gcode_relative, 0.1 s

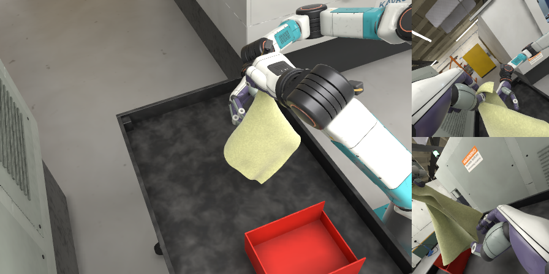R 544 -150 1013, -4 96 -26, 100 5 0, 28, tips 15 27 122, 21 69 123, 4 69 123, -13 70 119, -28 71 108. L 560 -78 1175, 0 -42 -91, 0 91 -42, 0, tips 19 -54 119, 16 -69 122, 6 -37 83, -8 -29 64, -17 -31 57. Camera 853 438 1698, -19 -64 -74, -93 36 -8

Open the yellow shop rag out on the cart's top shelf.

T1 G91 G1 X-0.9 Y6.5 Z-1.7 A0.0 B0.0 C0.0 S28.3
